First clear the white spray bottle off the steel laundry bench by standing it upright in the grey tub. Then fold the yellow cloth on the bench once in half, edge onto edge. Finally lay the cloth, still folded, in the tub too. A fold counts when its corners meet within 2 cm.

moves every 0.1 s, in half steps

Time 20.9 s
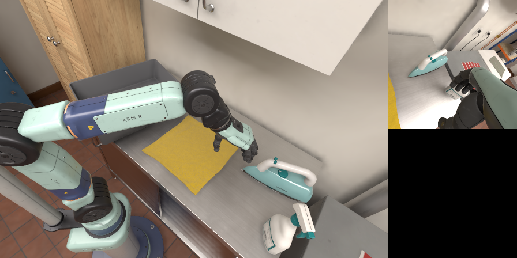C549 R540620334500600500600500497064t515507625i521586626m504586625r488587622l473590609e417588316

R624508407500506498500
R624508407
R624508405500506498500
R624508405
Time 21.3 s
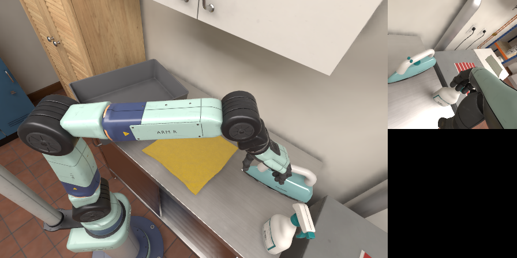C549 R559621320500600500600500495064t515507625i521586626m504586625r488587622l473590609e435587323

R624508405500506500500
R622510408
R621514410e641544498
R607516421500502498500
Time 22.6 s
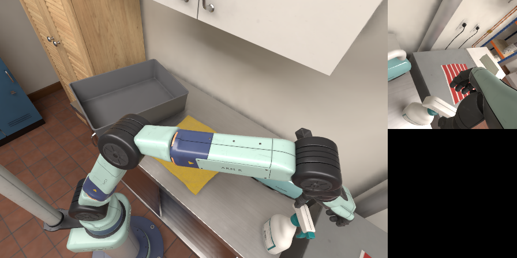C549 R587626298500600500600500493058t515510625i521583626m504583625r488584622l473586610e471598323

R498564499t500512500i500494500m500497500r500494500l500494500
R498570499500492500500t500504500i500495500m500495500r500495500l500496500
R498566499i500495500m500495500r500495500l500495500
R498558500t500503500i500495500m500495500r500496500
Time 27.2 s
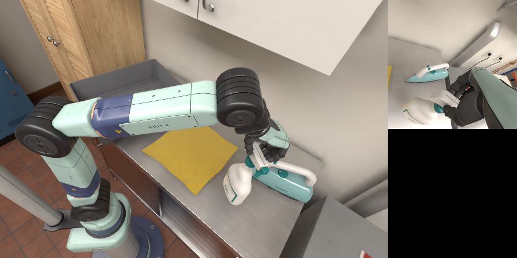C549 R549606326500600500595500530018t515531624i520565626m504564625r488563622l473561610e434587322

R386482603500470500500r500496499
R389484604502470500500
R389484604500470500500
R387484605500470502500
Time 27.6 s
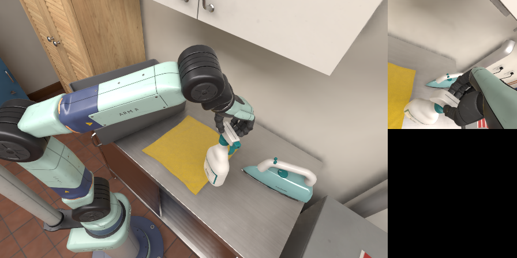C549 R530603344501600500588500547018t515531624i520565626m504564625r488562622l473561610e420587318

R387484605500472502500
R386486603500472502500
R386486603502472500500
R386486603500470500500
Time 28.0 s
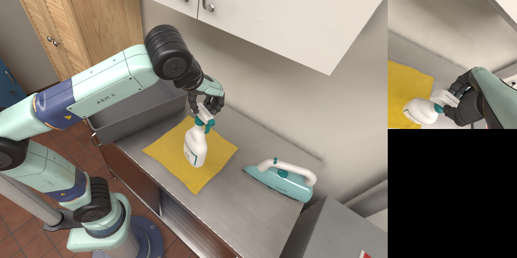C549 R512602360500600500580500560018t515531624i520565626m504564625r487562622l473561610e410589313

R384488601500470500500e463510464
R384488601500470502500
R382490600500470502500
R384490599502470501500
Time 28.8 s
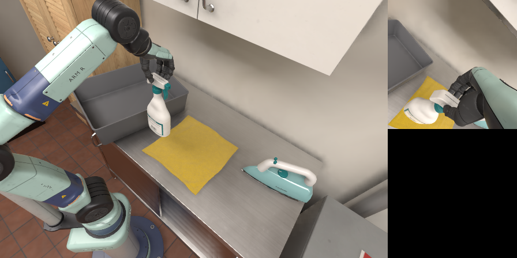C549 R475600391500600499558500582018t515531624i520565626m504564625r487562622l473561610e403591305

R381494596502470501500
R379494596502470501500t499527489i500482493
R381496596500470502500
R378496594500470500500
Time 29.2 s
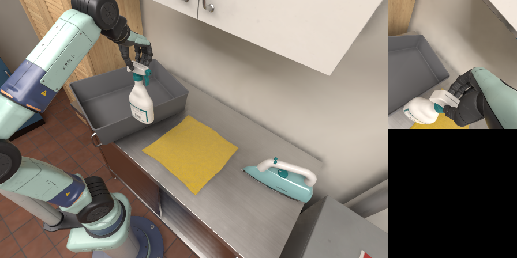C549 R457600406500600500544500590018t515531624i520564626m504564625r487562622l473561610e406591305

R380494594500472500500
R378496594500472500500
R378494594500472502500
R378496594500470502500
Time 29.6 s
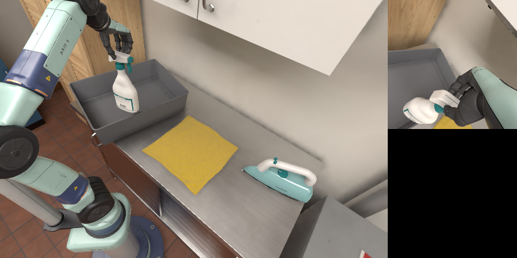C549 R438600421500600499530501595018t515531624i520564626m504564625r487563622l473561610e413589308

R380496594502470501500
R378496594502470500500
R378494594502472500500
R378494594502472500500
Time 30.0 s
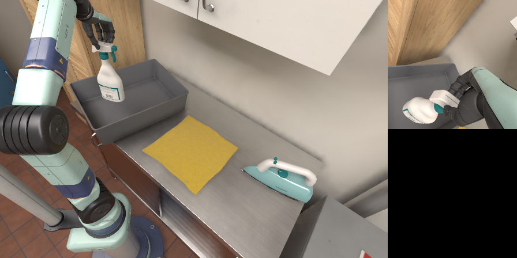C549 R419600436501600500514500599018t514531624i520564626m504564625r487563622l473561610e425587319

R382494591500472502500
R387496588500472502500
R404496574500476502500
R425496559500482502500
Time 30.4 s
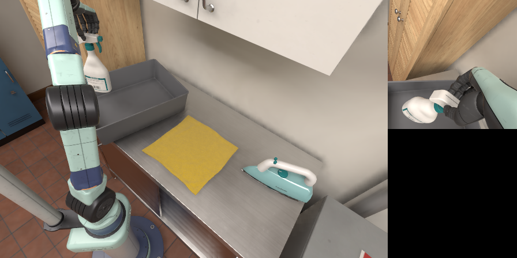C549 R402600449500600499500501600018t514531624i520564626m504564625r487563622l473561610e437590340

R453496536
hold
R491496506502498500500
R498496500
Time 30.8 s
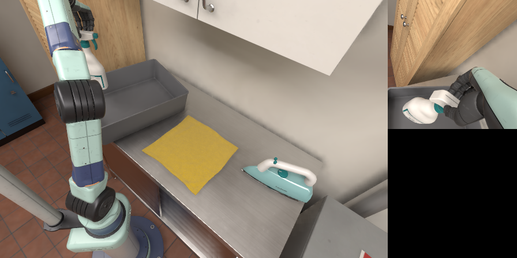C549 R398600452500600500497500600018t514531624i520564626m504564625r487563622l473561610e437592347

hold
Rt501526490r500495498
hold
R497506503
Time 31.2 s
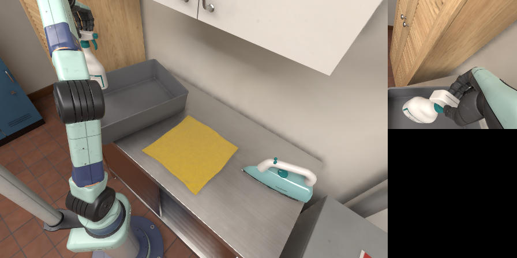C549 R398600452500600500497500600018t515531624i520564625m504564625r487562622l473561610e437591347

R493526512
R486554520
R484580526
R483594524
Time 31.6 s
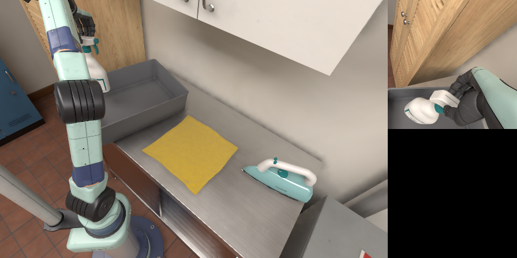C549 R396607455500600500497500600018t515531624i520564625m504564625r487562622l473561610e437591347

R486598518r501497499
R490598511
R495596505
R499590502
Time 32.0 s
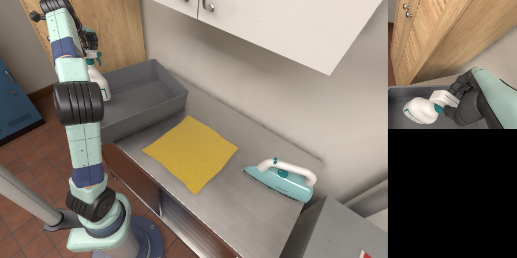C549 R394625457500600500496500600018t515531624i520564625m504564625r488563622l473561610e438591344

R500578500500500500500
R500556500
hold
hold
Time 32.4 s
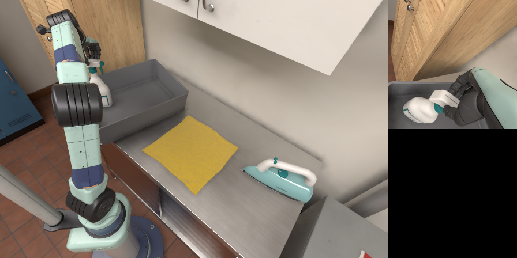C549 R394634457500600500496500600018t515531624i520564625m504564625r488563622l473561610e438590343

hold
hold
R500496500
R500500500
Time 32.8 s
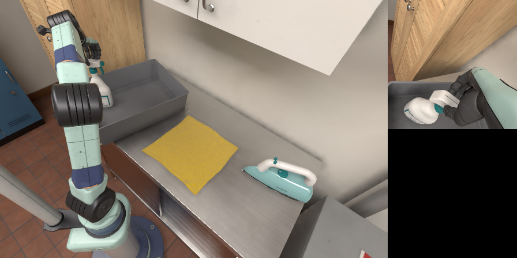C549 R394634457500600500496500600018t515531624i520564625m504564625r488563622l473561610e438590343

R500504500
R500508500
R502510500
R500496500
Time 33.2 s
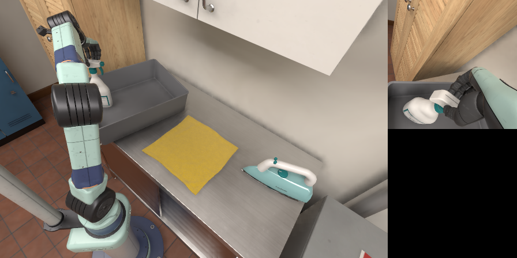C549 R394635458500600501496499600018t515531624i520564625m504564625r488562622l473561610e438590343

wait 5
R502500500t500523492i500485495m501493497r500497499
Rt500510497i500494498m500497499r500499500
Rt500499500i500501500m500501500r500501500l500501500
Rt500497500i500503500m500503500r500503500l500503500
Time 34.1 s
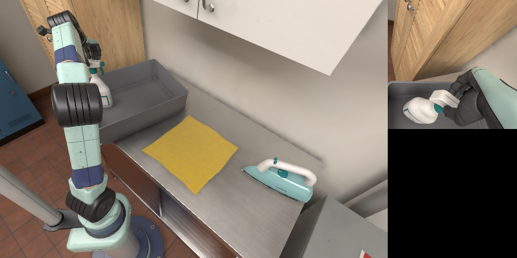C549 R394635457500600500496500600020t515530624i520565626m504564625r487563622l473561610e438590343

Rt500496500i500504500m500505500r500504500l500505500
Rt500487500i500513500m500513500r500513500l498517500
Rm500510500r500510500l499516500
Rt500492500i501507500r500509500
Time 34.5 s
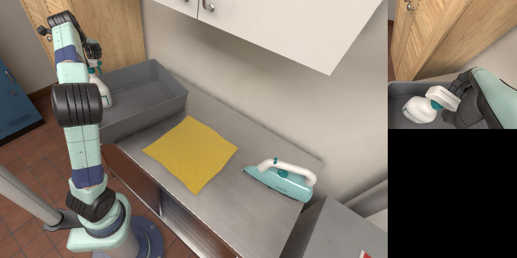C549 R394635457500600500496500600041t515519624i520576626m504575625r487574622l472575610e438590343

Ri501500500
hold
hold
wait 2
R500482498
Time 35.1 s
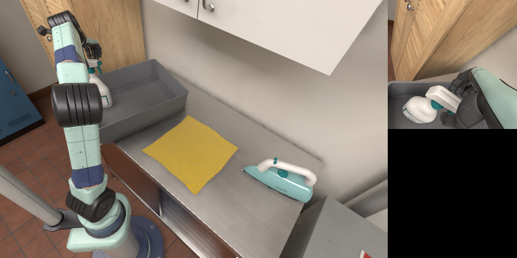C549 R394635457500600500496500600044t515517624i521576626m504577625r487577622l472579610e438590343

R500458498
R508440490500504500500
R520434479500510500500
R545450457500522500500
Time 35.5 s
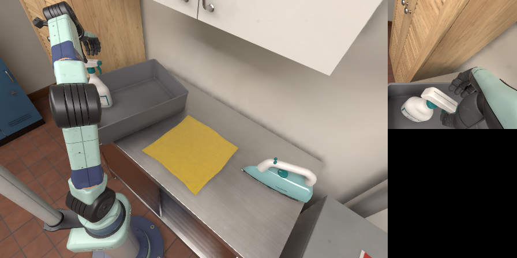C549 R396626456500600500499500600044t515517624i521576626m504577625r487577622l472579610e437590342

R568468433500536500500
R587488414500546500500
R595500404500550500500
R598510403500552498500
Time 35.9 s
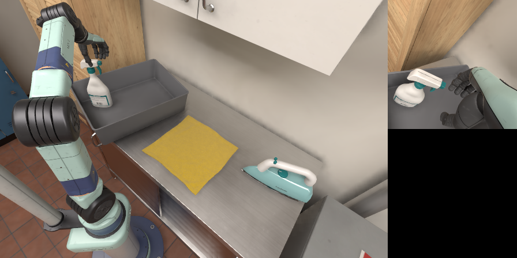C549 R407624445500600501519499598044t515517624i521576626m504577625r487577622l472579610e430587326

R598520403500552498500
R595534406500552498500
R593546406501552498500
R590558409501552498500
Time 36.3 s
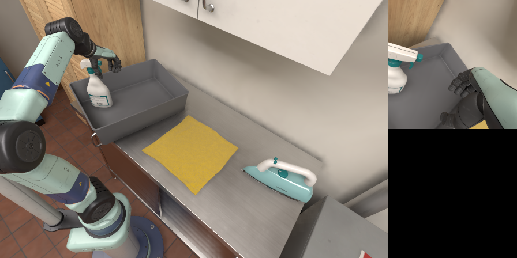C549 R423629429501600501548499588044t515517624i521576626m504577625r487577622l472579610e416588308

R588566412500552498500
R585574416500552500500
R583580417500552500500
R582586419500552498500
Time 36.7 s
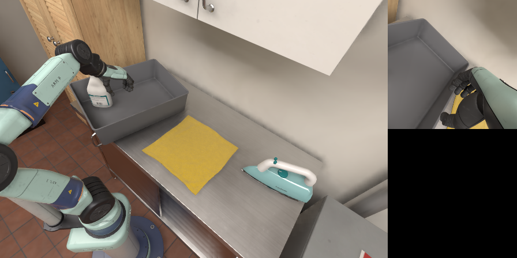C549 R437641415501600501571498571044t515517624i521576626m504577625r487577622l472579610e405592299

R578592422500554498500
R577596424500554498500
R575598427500554498500
R573598427500552498500e477508499
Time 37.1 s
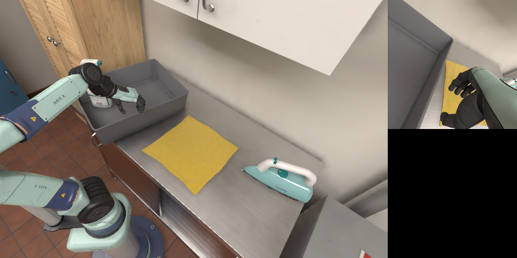C549 R448654405502600501586498551044t515517624i521576626m504577625r487577622l472579610e397595296

R573598427500552498500e489502507
R571598428501550498500e504496509
R568596431501550498500e514492515
R560582439502544500500
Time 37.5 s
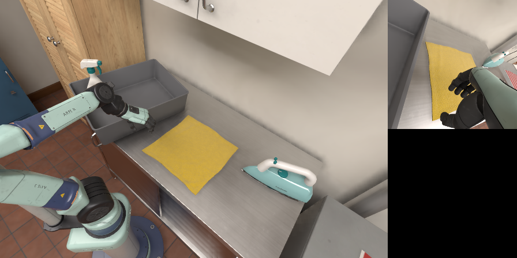C549 R460671393503600501598497522044t515517624i521576626m504577625r487577622l472579610e396595297

R548566452500534500500
R532542468500522500500
hold
hold
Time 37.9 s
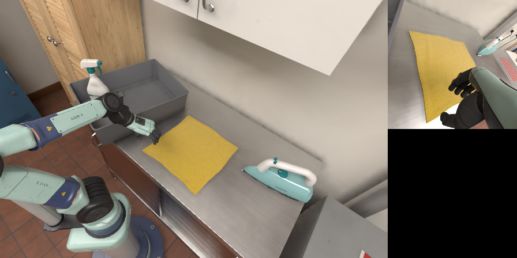C549 R465677387503600501599497510044t515517624i521576626m504577625r487577622l472579610e397594300

hold
hold
R500522500
R498544500
R498566499
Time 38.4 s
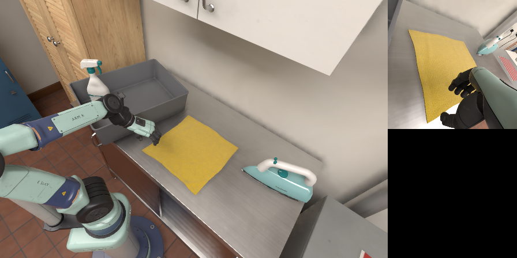C549 R465680387503600501600497509044t515517624i521576626m504577625r487577622l472579610e398593301

R498574499
R500574498
R500568498
R500560498
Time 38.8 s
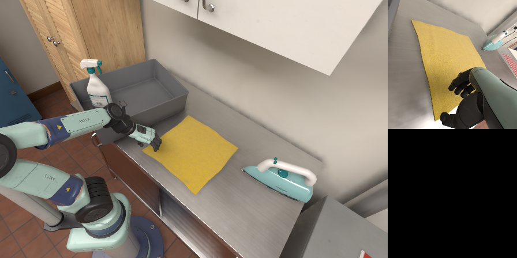C549 R465691387503600501599497510044t515517624i521576626m504577625r487577622l472579610e402591306

R498552499
R498536500
hold
hold
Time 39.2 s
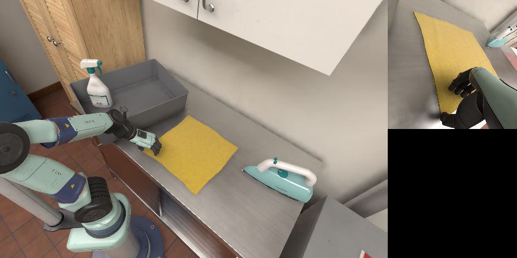C549 R465698387503600501599497509044t515517624i521576626m504577625r487577622l472579610e407590310

hold
R500502500
hold
R502502500t501506500i500494499m500495500r500494500l500496500
R504504499
R506504501i500494500
R508504500t500504500i500496500m500495500r500494500l500496500
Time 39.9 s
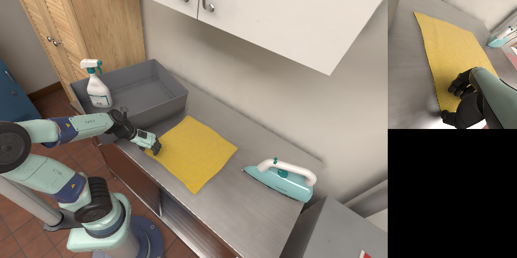C549 R465698387503600501599497510036t515521624i521572625m504572625r487572622l472576610e407589310

R510504500t500504500i500496500r500494500l500496500
R510502500i500495500m500496500r500494500l500496500
R510502500t500504500i500496500m500496500r500494500l500496500
R508504500t500504500i500496500m500496500r500494500l500495500
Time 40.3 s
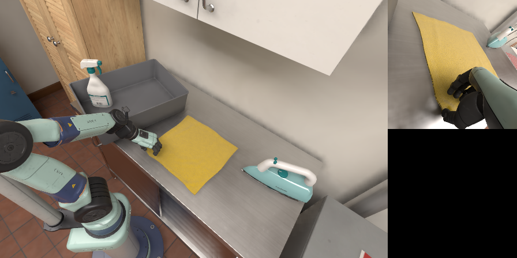C549 R467698388503600501600497510027t515524624i521566625m504567625r487564622l472571610e408589311

R508504500t500505500i500495500m500496500r500494500l500495500
R508504500500502498500t500505500m500496500r500494500l500494500
R510504500t501505500i500496500m500496500r500494500l500494500
R510504500t501505500i500495500m500496501r500494500l500494500
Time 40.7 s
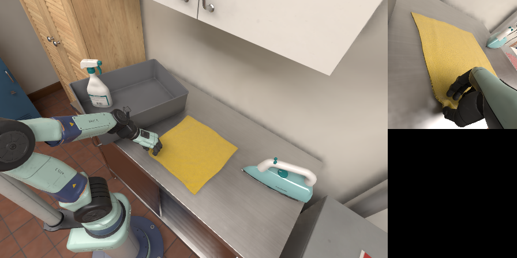C549 R468698388503600501600497509017t514529624i521561625m504562625r487557622l472564610e409589312

R510504498t501505500i500495500m500496501r500494499l500494500
R510504498t500505500i500496500m500496500r500494499l500494500
R510504498t500505500i500495500m500495500r500494500l500494500
R510502500t500505500i500495500m500495500l500494500
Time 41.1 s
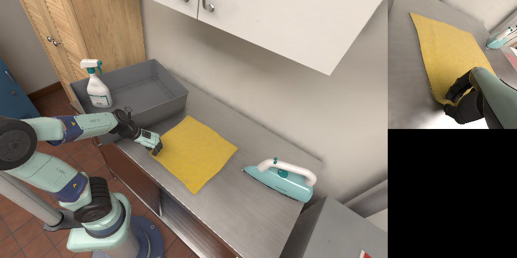C549 R469698388503600501600496509007t515534624i521555625m504556625r487550621l472557610e410589312

Rt500505500i500495500l500494500
R504504499t500506499i500494499m500495500l500494499
Rt500503499i500494499m500495500
Ri500494498m500495500
